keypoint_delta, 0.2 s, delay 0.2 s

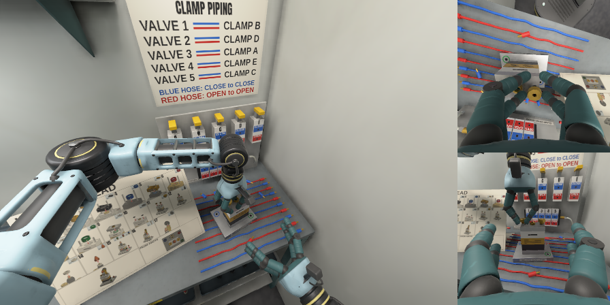R 112 461 204, -51 -7 86, 86 0 51, 112, tips 19 -66 131, 19 66 131, -19 66 131, -19 -66 131. L 10 462 308, 0 100 0, -83 0 -55, 12, tips 19 16 131, 19 -12 130, -19 -19 131, -19 21 131. Base. Camera 1473, 0 62 78, 100 0 0

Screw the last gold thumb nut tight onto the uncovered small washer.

R500500500t500500500i500500500m500500500r500500500 L505492505497501475501501524t500508500i500489501m500496500r500503500 B500500500
